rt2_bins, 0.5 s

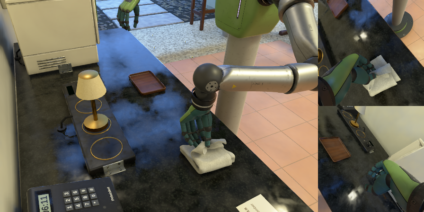R 472 -243 170, -1 0 -100, 90 43 -1, 31, tips 15 24 124, 21 69 125, 4 70 125, -12 69 121, -28 72 109. L 499 458 49, -3 50 -86, -4 86 50, 1, tips 17 -38 125, 24 -55 125, 4 -54 125, -13 -49 121, -28 -51 109. Camera 869 924 600, -34 -73 -59, -91 42 1

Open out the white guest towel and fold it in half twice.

0 128 128 128 128 128 128 172 128 128 128 128 128 128 128 128 128 128 128 128 128 128 128 128 123 118 128 128 128 255 128 128 128 128 128 128 128 128 128 128 128 128 128 128 128
